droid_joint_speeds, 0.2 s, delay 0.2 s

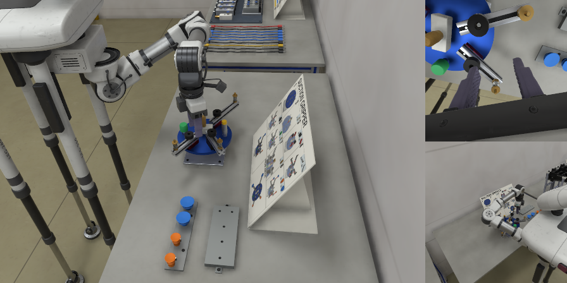R joints -29 111 72 117 63 96 64, 558 -224 189, -1 0 -100, 38 -92 -1, 48. Torso joints 593. Base. Camera 661 -1060 820, -5 77 -63, 100 2 -5

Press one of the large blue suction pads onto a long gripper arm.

[0.62, 0.03, 0.31, -0.32, 0.10, -0.16, -0.69, 0.49, 0.000, 0.000, 0.000, 0.00]
